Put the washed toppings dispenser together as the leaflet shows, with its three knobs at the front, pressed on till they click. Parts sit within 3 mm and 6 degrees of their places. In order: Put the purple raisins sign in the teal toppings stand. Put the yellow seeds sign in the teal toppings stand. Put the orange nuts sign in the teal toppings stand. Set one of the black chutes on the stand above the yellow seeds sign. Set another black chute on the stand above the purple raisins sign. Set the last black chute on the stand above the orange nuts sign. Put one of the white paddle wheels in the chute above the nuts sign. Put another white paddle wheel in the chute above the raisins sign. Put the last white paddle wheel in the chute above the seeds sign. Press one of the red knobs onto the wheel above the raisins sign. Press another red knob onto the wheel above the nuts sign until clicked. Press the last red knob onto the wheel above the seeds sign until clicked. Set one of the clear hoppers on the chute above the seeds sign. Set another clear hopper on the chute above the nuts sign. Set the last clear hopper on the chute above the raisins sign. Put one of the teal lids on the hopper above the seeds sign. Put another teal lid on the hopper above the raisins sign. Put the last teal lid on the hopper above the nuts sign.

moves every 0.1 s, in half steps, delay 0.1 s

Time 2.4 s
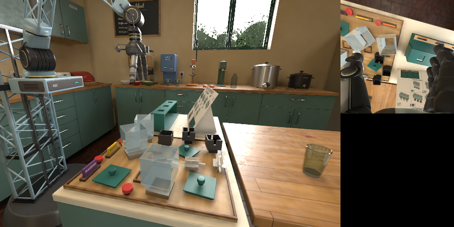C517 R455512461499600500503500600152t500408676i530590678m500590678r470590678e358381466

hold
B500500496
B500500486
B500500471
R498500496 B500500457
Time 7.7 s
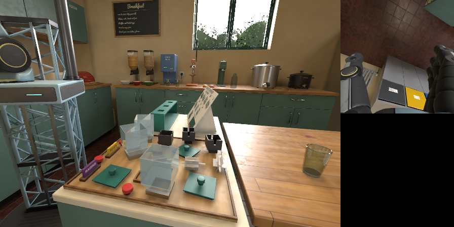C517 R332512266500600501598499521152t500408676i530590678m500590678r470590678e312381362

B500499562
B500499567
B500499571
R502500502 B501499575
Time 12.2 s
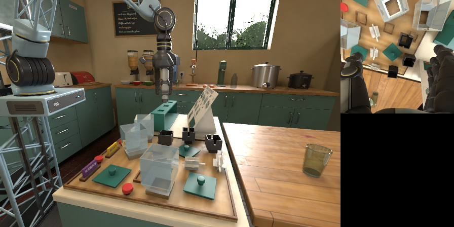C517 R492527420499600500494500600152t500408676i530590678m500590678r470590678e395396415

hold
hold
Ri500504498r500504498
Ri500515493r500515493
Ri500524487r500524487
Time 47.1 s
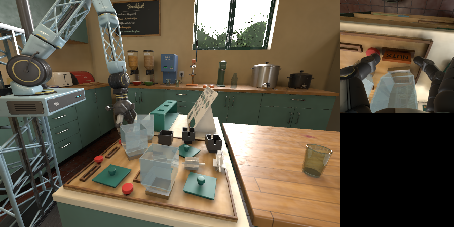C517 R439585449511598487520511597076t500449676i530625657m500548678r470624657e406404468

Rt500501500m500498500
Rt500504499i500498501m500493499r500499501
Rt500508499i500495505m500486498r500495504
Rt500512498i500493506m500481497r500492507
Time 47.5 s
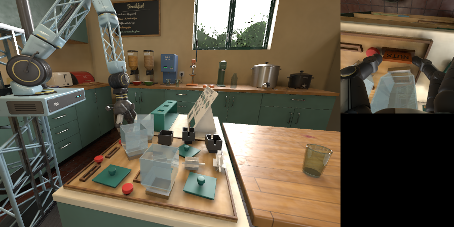C517 R439585449511598487520511597067t500453676i530623659m500544678r470624658e406404468

Ri500492506m500483497r500492506
Rt500514498i500492506m500481496r500492506
R500488500i500492506r500492506
R500470500i500492505r500492505
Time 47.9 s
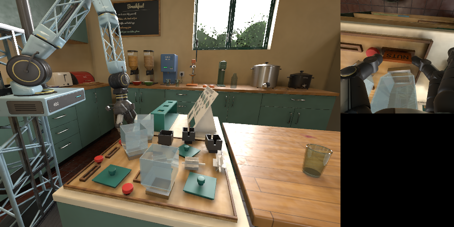C517 R439585449511598487520511597065t500454676i530614666m500543678r470614666e406404468

R500454498t500513498i500492505r500492505
R500450498i500492505r500493504
R500462500i500492505r500492504
R500480500
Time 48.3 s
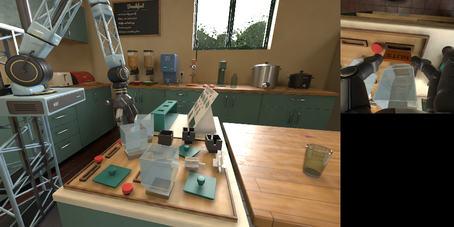C517 R439576449512598487520511597065t500454676i530604672m500543678r470605671e400398458

Rr500494503
Rr500494503
hold
R500496500t500516497i500500499m500477495r500498501
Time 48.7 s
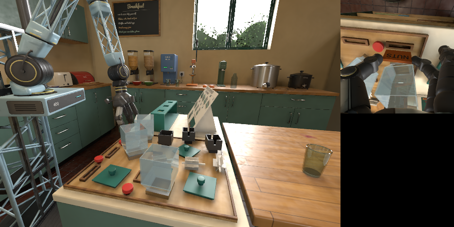C517 R439575449511598487520511597065t500454676i530600675m500543678r470597675e398396454

R500470502t500525495i500501499m500464490r500501499
R502438506t500528493i500499500m500458486r500501499
R507410517502502496500t500529493i500497501m500457486r500499500
R514400535i500496502
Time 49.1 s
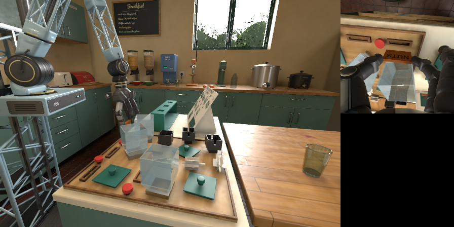C517 R439567450512598487520511597064t500455675i530599674m500542678r470596675e392393449

R522410560502500494500
R530428580503500492500
R537456597505500488500
R541478605505500488500
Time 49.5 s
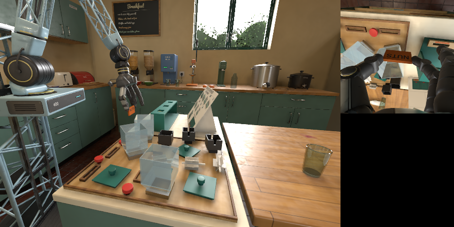C517 R444550463517598488522508597063t500456675i530596676m500542678r470595676e376386444

R540494609505500488500
R542502609505500486500
R540508609505500486500
R539518605505500486500
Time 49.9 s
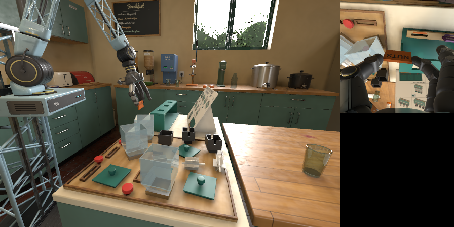C517 R453549484525596491522503597063t500456675i530596676m500542678r470595676e379388452

R534544591505500488500
R527572570503500490500
R515596539e544552609
R505604516e536558615
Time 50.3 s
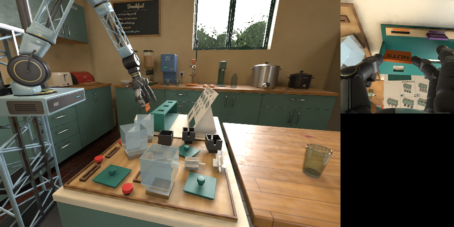C517 R459559501532595492523500597063t500456675i530596676m500543678r470595676e388394467

R500596502e522556610
R500578498e511552599
R498548496e499534568
Re496514532
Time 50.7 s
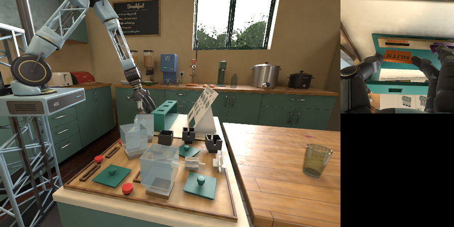C517 R460578502532595493523500597063t500456675i530595676m500542678r470595676e394405488

hold
hold
hold
R498506498502498498500
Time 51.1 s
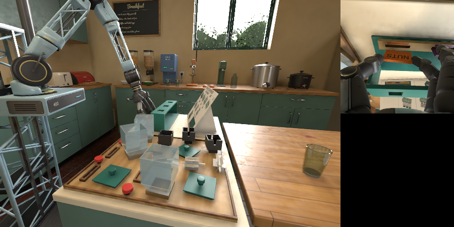C517 R459578502532594493523500597063t500456675i530595676m500542678r470595676e394407492

R496512496504498498500
R492514499
R492508499502500500500
R488504499
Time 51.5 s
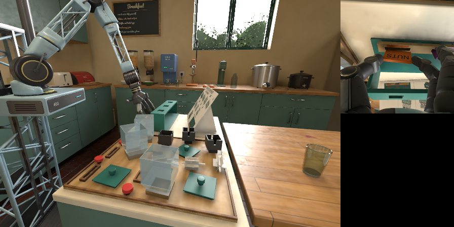C517 R459581502533594495522498597063t500456675i530595676m500542678r470595676e391409497

R484502499
R486504497
R490504495
R498506496496502502500
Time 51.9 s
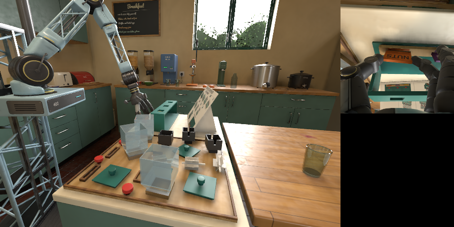C517 R456581502533594495522497597063t500456675i530595676m500543678r470595676e388410501

R502508498494502502500
R508510499492502501500
R508512501490500503500e540504471
R514510501490500503500e549504463
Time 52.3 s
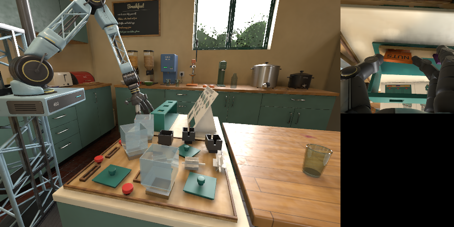C517 R457582502532594491523501597063t500456675i530595676m500543678r470595676e390410500

R516510499492498503500e542506471
R512508501494498502500e527508486
R506504498e515506493
R504500498e504502498
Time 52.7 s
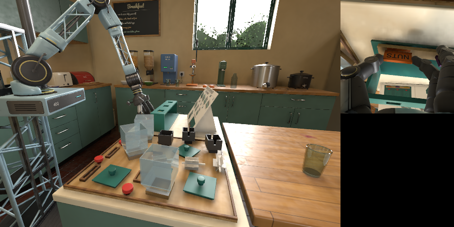C517 R459584502531594487522507597063t500456675i530595676m500543678r470595676e398411495

hold
hold
R502500498t500521496i500499500m500466491
Rt500507499m500488498
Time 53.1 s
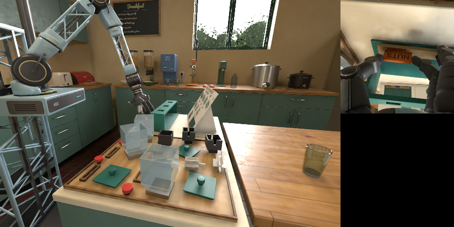C517 R459584502531594487522507597063t500456675i530595676m500543678r470595676e398412495

Rt500499500i500501500m500500501
Ri500501500m500501500
Rt500499500
Rt500499500m500499500
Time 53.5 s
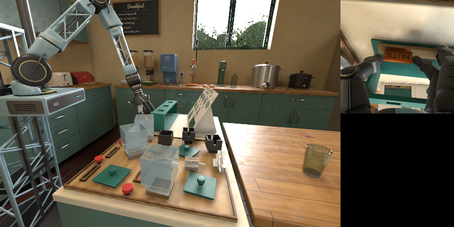C517 R460584502531594487522507597068t500455676i530596676m500546678r470595676e398412495

Rt500497500m500501500
Rt500492500i500509495m500505500r500510495
Rt500492500i500517490m500507499r500516491
Rt500495500i500517490m500505500r500517490
Ri500516489m500502500r500515490
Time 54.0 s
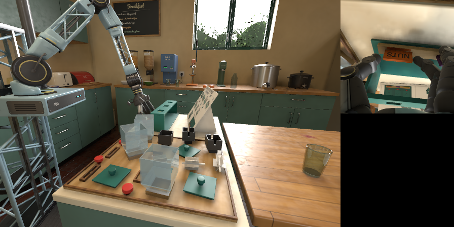C517 R460584502531594487522507597077t500449676i530603672m500550678r470603672e398412495

Ri500513490r500511492
Ri500510492m500499500r500509494
Rr500506495
Ri500503497r500505496
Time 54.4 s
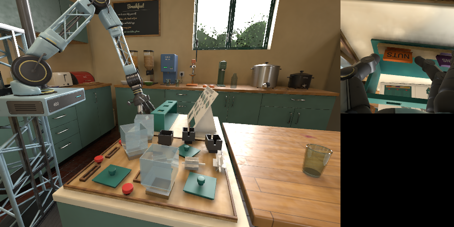C517 R459584502531594487522507597081t500447676i530621660m500552678r470620661e398412495

hold
Rr500505496
hold
R500492500r500502498
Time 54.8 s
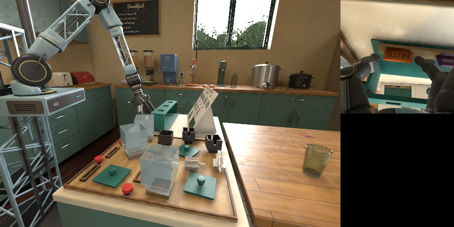C517 R459584502531594487522507597081t500447676i530624657m500551678r470622659e398412495

R500476500
R500464500
R500462498
R500474498
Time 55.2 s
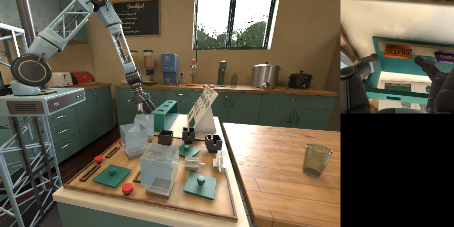C517 R460580502531594487522507597081t500447676i530624657m500551678r470624657e398409491

R500486500
hold
hold
hold
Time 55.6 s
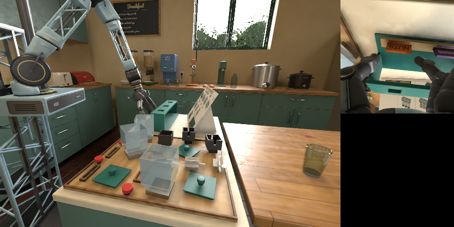C517 R459577502531594487522507597081t500447676i530624657m500551678r470624657e397406487

Rt500497501i500499502m500502501r500499501
Rt500488503i500491507m500511502r500491507
Rt500477504i500479516m500520503r500479515
Rt500467501i500472518m500531500r500474517
Rt500472498i500475514m500528498r500475514
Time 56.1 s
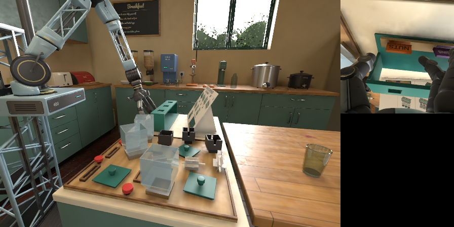C517 R459577502531594487522507597112t500431679i530611667m500567681r470611668e397406487

hold
Rt500491497m500508498
Rt500496498
hold
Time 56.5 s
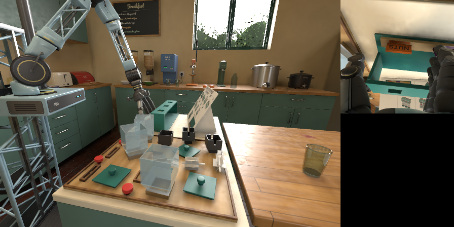C517 R459577502531594487522507597152t500409677i530591678m500590678r470591678e397406487

R500484500t500502499i500496500m500497500r500496500
R500456500t500506500i500492500m500493500r500493500
R500424500t500509500i500490500m500491500r500491500
R500398496t500510500i500490500m500490500r500490500
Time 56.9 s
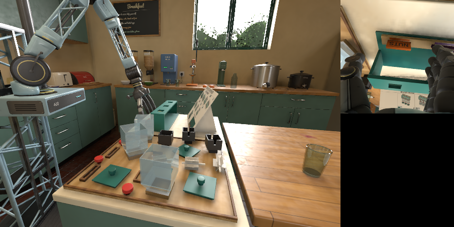C517 R460571502531594487522507597148t500413676i530585678m500585679r470585679e396404484

R503386490500500502500t500509500i500490500m500490500r500490500
R509382481t500508500i500490500m500490500r500490500
R519396461502500506500t500507499i500490499m500490499r500490499
R530418440503500508500t500506499i500489499m500490499r500490499e458468437
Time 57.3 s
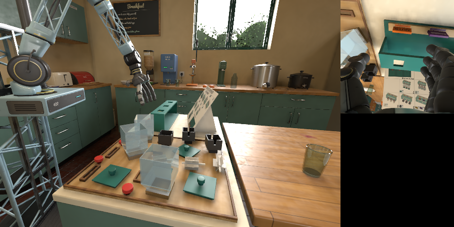C517 R460549500531594487521507597125t500424677i530572678m500572679r470572679e386393467

R540444421505500510500t500506500i500489500m500489500r500490500e475480450
R544474411505500512500t500507500i500489501m500489500r500490500e501494458
R547502401503500514500t500509500i500489501m500489500r500489500e525504464
R551522395503500514500t500510500i500495500m500495500r500495500e542514467
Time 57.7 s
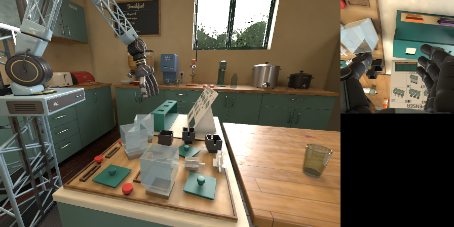C517 R468540484523597490521505598105t500431676i530559678m500559678r470560678e381388455

R549532395505498512500t500510500i500496500m500495500r500495500e555518462
R550536393505498512500t500510500i500497500r500496500
R550538393505500512500t500501500i500499500m500499500r500499500
R549538395505500512500t500505500i500495500m500495500r500495500
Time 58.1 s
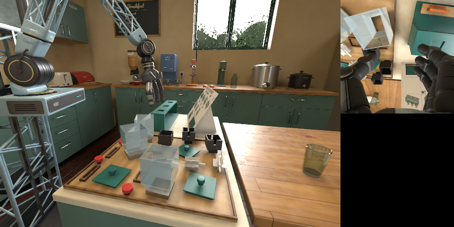C517 R478546463514599494519503598088t500441676i530553678m500553678r470553678e391392447

R549538397505500512500t500499500i500499500m500499500r500498500
R549538395505498512500t500503500r500499500
R549542399505498512500t500504500
R542556411503500510500
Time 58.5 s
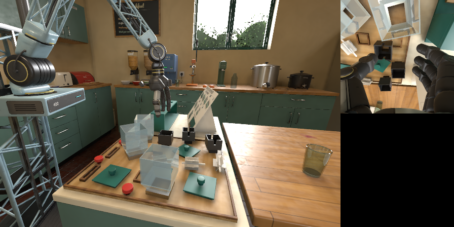C517 R488554443505600498518501598085t500442676i530551678m500551678r470551678e405399435

R533568430504500506500t500507500i500496500m500496500r500496500
R519576459502500504500t500515498i500492499m500492499r500492499
R510568479t500502500i500499500m500499500r500499500
R502542494t500497500i500504500m500504500r500504500
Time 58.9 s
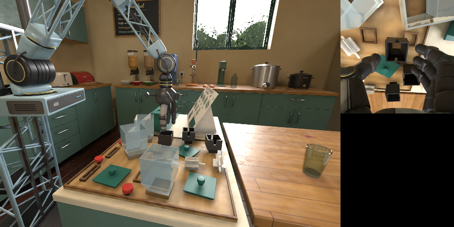C517 R493567431499600500518500598071t500452676i530546678m500546678r470546678e418409425

Ri500505500
Rm500503500r500503500
hold
hold
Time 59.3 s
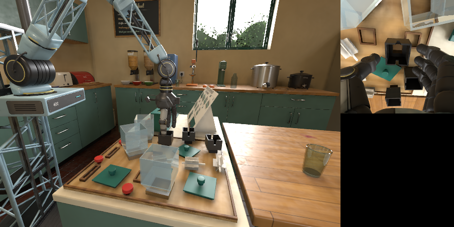C517 R494571430500600500518500598080t500447676i530551678m500551678r470551678e421412424

R498512502t500499500
R498528502
R498542504
R500542502
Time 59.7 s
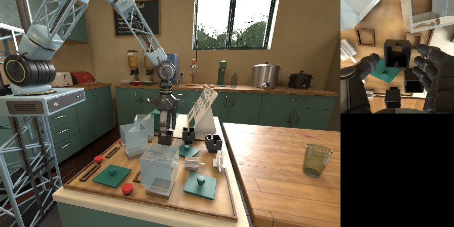C517 R494574430500600500518500598081t500447676i530551678m500551678r470551678e422413425

R498530502
R500514500
hold
hold
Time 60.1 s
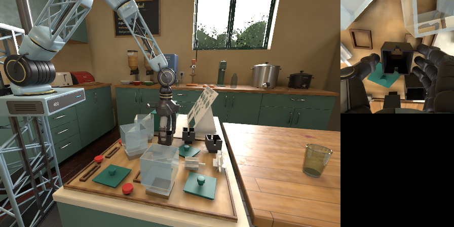C517 R493579431500600500518500598081t500447676i530551678m500551678r470551678e426416425

hold
Rt500502500i500498500m500498500r500498500
Rt500505500i500494500m500494500r500494500
Rt500509500i500491500m500491500r500491500
Rt500511500i500489500m500489500r500489500
Rt500512500i500489500m500489500r500489500
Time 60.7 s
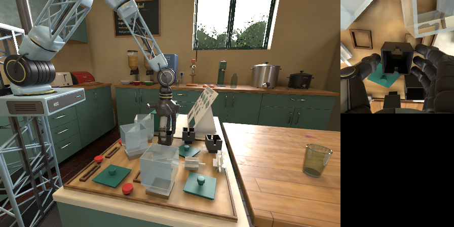C517 R493579431500600500518500598072t500451676i530546678m500546678r470546678e426416425

Rt500504499i500498500m500498500r500498500
Rt500513497i500495499m500495499r500495499
Rt500524494i500490498m500490498r500490498
Rt500527493i500487498m500487498r500487498
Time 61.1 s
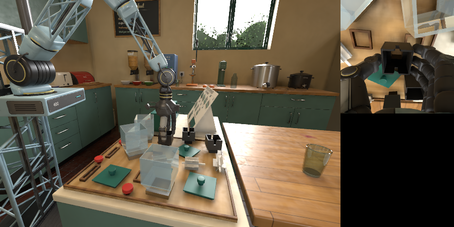C517 R493579431500600500518500598062t500456676i530541678m500541678r470541678e426416425

Rt500528493i500484497m500484497r500484497
R500494500
R500476500
R500458500
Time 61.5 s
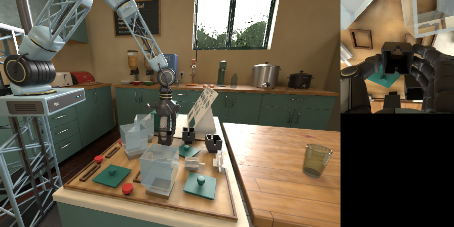C517 R493579431500600500518500598060t500458675i530541678m500541678r470541678e426416425

R500450500
R500456500
R500472500
hold
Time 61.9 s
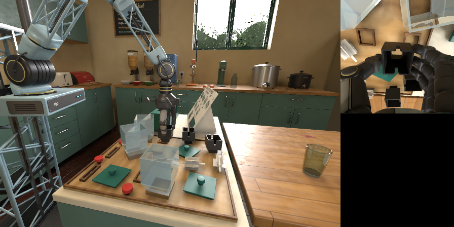C517 R493571431500600500518500598060t500458675i530541678m500541678r470541678e421412425

hold
R500496500
R500468502
R501436510
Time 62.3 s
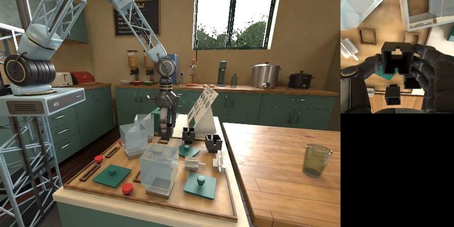C517 R493569431500600500518500598060t500458675i530541678m500541678r470541678e420411425

R502412530
R502410552
R504426579
R505446599502502500500
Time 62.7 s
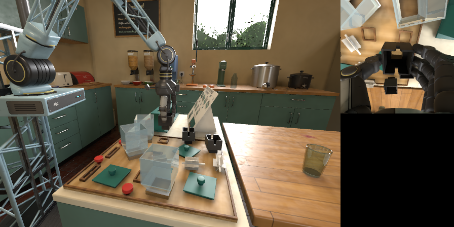C517 R494554436500600500518500598060t500458675i530541678m500541678r470541678e412404427

R504468613
R506482617
R506488617500502500500
R506488617
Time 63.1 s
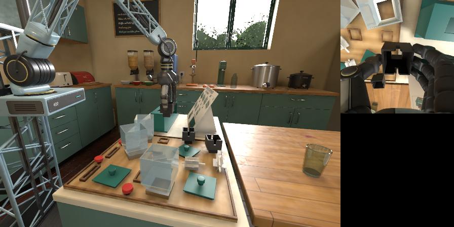C517 R494546457500600500519499598060t500458675i530541678m500541678r470541678e409402436

R504486617
R506486617502502500500
R506486617
R506486617
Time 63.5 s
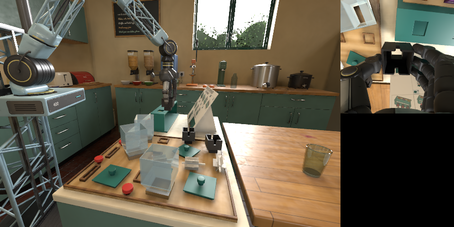C517 R496544481500600500520500598060t500458675i530541678m500541678r470541678e411403447

R504486617
R504486617
R506486617502502498500
R506486617
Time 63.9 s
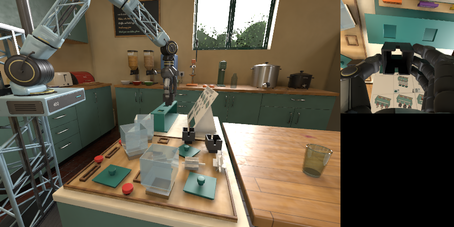C517 R497541504500600500521500598060t500458675i530541678m500541678r470541678e413407457

R506486617
R504486617
R504486617502502500500
R504486617e509534567
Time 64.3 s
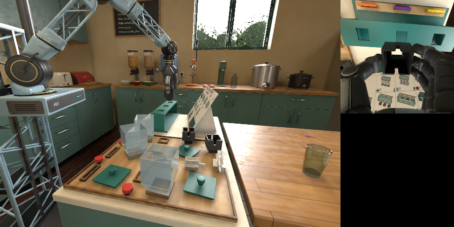C517 R498538528501600501522499598060t500458675i530541678m500541678r470541678e416412468

R506486617e507536569
R504492615500502498500e509540567
R505514601
R504540581
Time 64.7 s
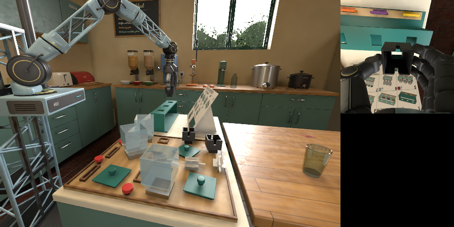C517 R499536551500600501523499597060t500458675i530541678m500541678r470541678e418419482

R503560548
R501564518
R500542498
hold
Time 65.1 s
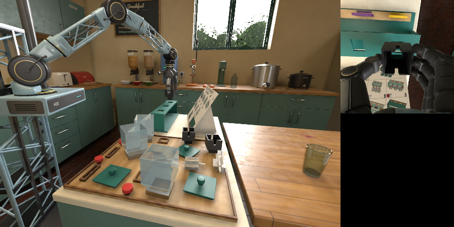C517 R499546563501600500524499597060t500458675i530541678m500541678r470541678e422428490

R500500498
hold
hold
R498502500502500500500
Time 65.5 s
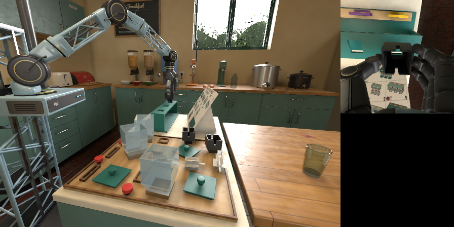C517 R499548563501600501524499597060t500458675i530541678m500541678r470541678e422429490

R498504500502500502500
R498508500
R500510500
R498512500
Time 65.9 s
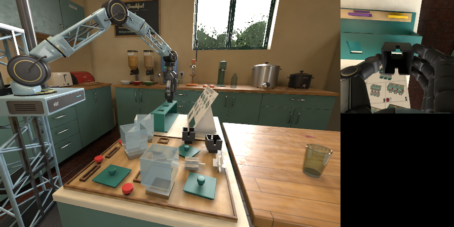C517 R499549563500600502524498597060t500458675i530541678m500541678r470541678e423429490

R500514500
R500518500
R500520500
R500520498
